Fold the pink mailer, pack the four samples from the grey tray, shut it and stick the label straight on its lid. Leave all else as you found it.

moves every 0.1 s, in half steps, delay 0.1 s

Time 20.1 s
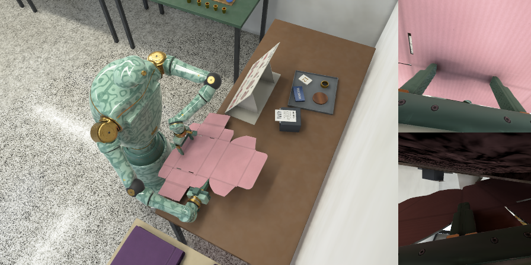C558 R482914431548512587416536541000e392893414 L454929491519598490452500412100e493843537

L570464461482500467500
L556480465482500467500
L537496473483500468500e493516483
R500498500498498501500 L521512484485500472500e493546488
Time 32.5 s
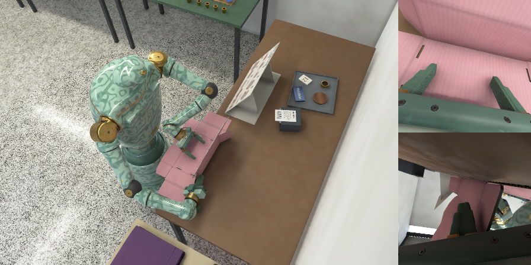C558 R474914437533520592416551519000e390893413 L471925481570561462452500412100e489864536

R498512488484486479500
R497514486480484472500
R495514487477484471500
R497512486478484473500
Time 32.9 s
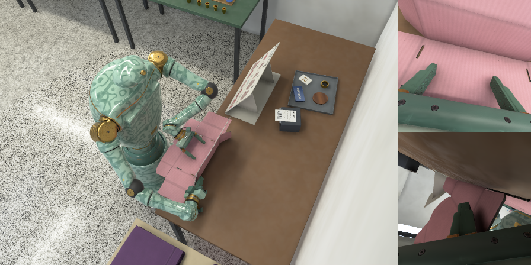C558 R473916434528525593424565505000e393891412 L471925481570561462452500412100e489864536

R497512486478482473500
R496514484478482473500
R496514484478484473500e509498504
R496514484478484473500e507500505
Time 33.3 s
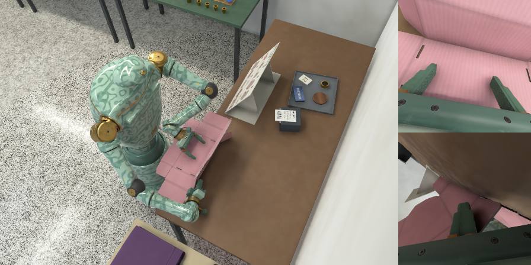C558 R472919431522536590442579482000e396889412 L471925481570561462452500412100e489864537

R497514486478484473500e505500502
R499514485478484473500e502500499
R499514485478484473500
R499514485478484473500
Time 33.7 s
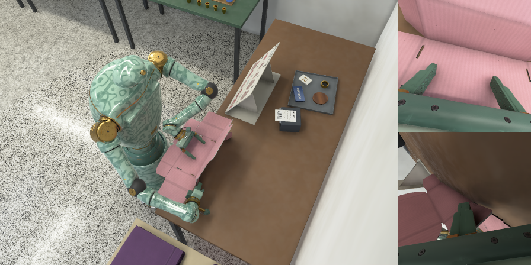C558 R471921428520545587459585466000e396889413 L471925481570561462452500412100e489864536

R498514483479482475500
R498514483479482475500
R494512485479486475500
R464510497484498484500
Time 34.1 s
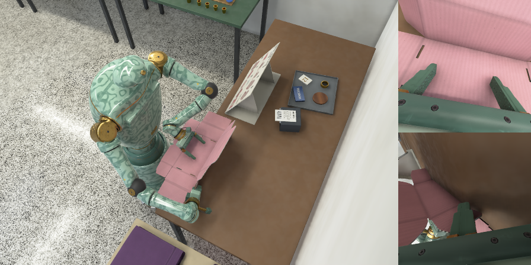C558 R470924425519554582481584449000e396889412 L471925481570561462452500412100e489864536

R432504513491510496500
R423502534495518503500
R436500554497524504500e388546521
R462502571496528505500e412546539
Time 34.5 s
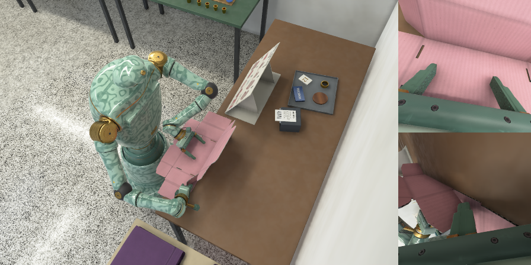C558 R456924431530560574479580444000e372899413 L471925481570561462452500412100e489864536

R484502582494530506500
R507500583492532507500
R525498575490534508500
R536496558492536507500e507526546
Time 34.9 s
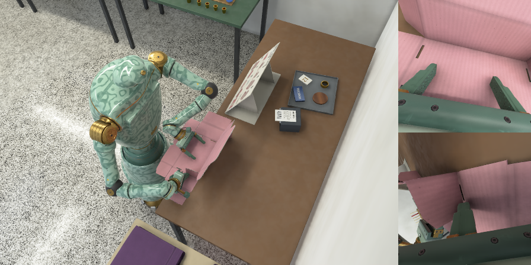C558 R455925445542566563464575445000e363905420 L471925481570561462452500412100e489864536

R542496543494538506500e517526548
R549496528494538506500e528520542
R552496519494534506500e535514535
R535496510497522504500
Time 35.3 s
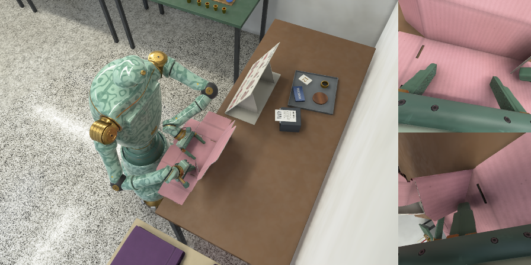C558 R464923454553571546447570453000e366910429 L471925481570561462452500412100e489864536

hold
hold
hold
hold
hold
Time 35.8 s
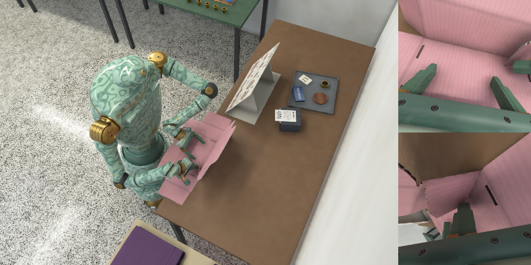C558 R466923455556572542443570456000e370911432 L471925481570561462452500412100e489864536

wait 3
R499502498500498500500
R479504491503484496500
R459504484504470495500
R453506473506464494500
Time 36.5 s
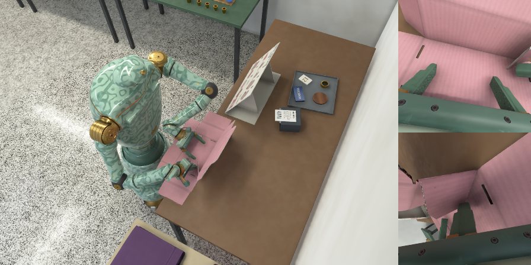C558 R463923454553570547448571453000e368910431 L471925481570561462452500412100e489864536

R459506463507462496500e480480459 L499528507
R466506446511462494500e490476457 L499512507e504508516
R466502434513466491500e490474457 L501498506507498512500e509512529
R446492436515486485500e449482478 L509494504512500521500e514506542
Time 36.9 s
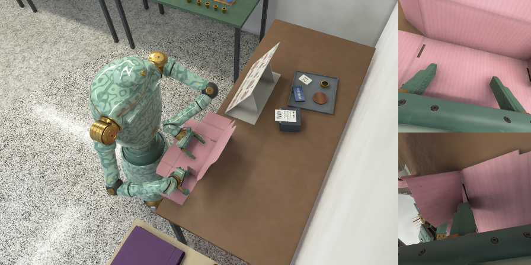C558 R455924444542565564465576446000e363906422 L471925481568563463452500412100e489864537

R423484451517510481500e403494510 L514492501516500530500e521486543
R409488488519520480500e378506551 L516494500519500535500
R406498524519522480500e374512586 L518496499519500535500
R409506546519524480500e380512614 L518498499518500536500
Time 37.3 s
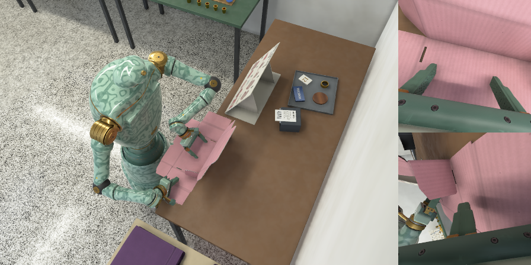C558 R439922438553550568474587457000e346904423 L474924481554580472452501412100e493862545

R411506554519524480500e389502634 L518498499519500538500
R412506555521524479500e402488645 L513504499519500538500
R412506555521524479500e417474648 L507514501519500535500
R412508555519524480500e430462646 L499520503519500535500
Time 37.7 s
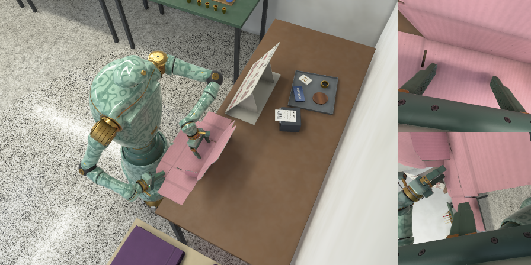C558 R420923448571531563481595474000e322904450 L478924481530594484452500412100e496856550

R413510553519524480500e445450636 L495518503517500532500
R419526547521522479500e472456618 L495522503511500519500
R435546540520522478500e498472595 L496526502
R489556534520524478500 L496528502501500502500
